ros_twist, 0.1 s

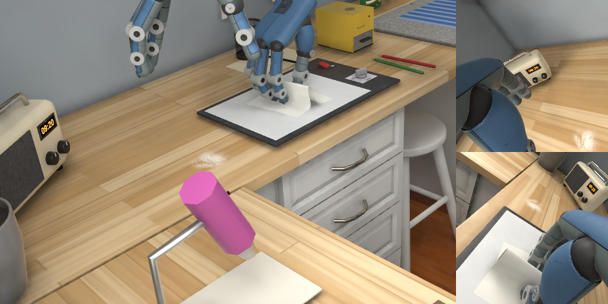R 650 -317 797, 1 0 -100, 71 70 1, 27, tips 27 52 196, 37 105 199, 8 106 199, -22 103 194. L 793 -1 1012, 0 0 -100, -100 0 0, 154, tips 27 17 196, 37 -167 198, 7 -168 200, -22 -169 194. Camera 619 1021 1368, 13 -87 -47, -99 -8 -11

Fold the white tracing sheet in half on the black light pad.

right_twist: {linear: {x: -0.001, y: 0.000, z: 0.009}, angular: {x: 0.00, y: 0.00, z: 0.00}}
right_gripper: {position: 0.021}
right_thumb: {thumb_x: 0.000, thumb_y: 0.000, thumb_z: 0.000}
right_index: {index_x: 0.000, index_y: 0.000, index_z: 0.000}
right_middle: {middle_x: 0.000, middle_y: 0.000, middle_z: 0.000}
right_ring: {ring_x: 0.000, ring_y: -0.014, ring_z: 0.000}
left_twist: {linear: {x: 0.000, y: 0.000, z: 0.000}, angular: {x: 0.00, y: 0.00, z: 0.00}}
left_gripper: {position: 0.154}
left_thumb: {thumb_x: 0.000, thumb_y: 0.000, thumb_z: 0.000}
left_index: {index_x: 0.000, index_y: 0.000, index_z: 0.000}
left_middle: {middle_x: 0.000, middle_y: 0.000, middle_z: 0.000}
left_ring: {ring_x: 0.000, ring_y: 0.000, ring_z: 0.000}
